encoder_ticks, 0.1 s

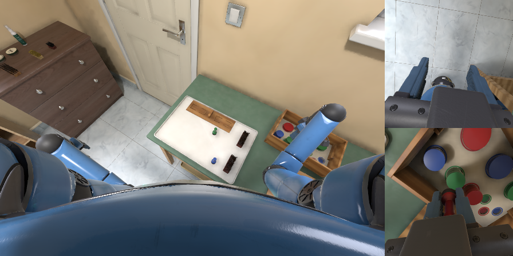R joints 42 17 100 0 -113 -61, 422 -518 127, 5 -3 -100, 33 -94 5, 24. L joints 57 1 117 0 -101 0, 299 559 116, 16 25 -95, 84 -54 0, 66. Torso joints 671. Base. Camera 93 2 817, 46 1 -89, 3 -100 0
2522,2245,3180,2053,757,1353,24,2702,2058,3381,2047,901,2044,66,671,0,0,2048

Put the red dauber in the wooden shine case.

2606,2275,3138,2049,755,1291,0,2702,2058,3381,2047,902,2044,66,671,0,0,2048
